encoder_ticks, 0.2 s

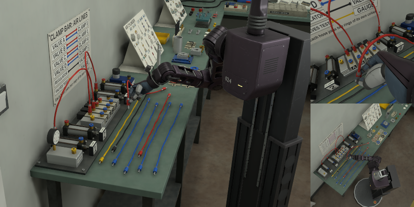R joints -35 24 35 137 -163 68 -73, 327 -397 135, 75 21 -62, 5 -96 -27, 2, tips 13 29 104, 13 49 105, 6 37 55, -8 34 50, -17 32 46. Torso joints 770. Base. Camera 1131 990 924, -50 -74 -45, -84 55 3
1654,2322,2445,3605,190,2822,1222,2,13,29,104,13,49,105,6,37,55,-8,34,50,-17,32,46,770,0,0,2048

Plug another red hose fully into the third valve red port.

1657,2304,2500,3586,199,2785,1060,0,15,47,96,16,32,98,6,37,55,-8,34,49,-17,32,46,770,0,0,2048
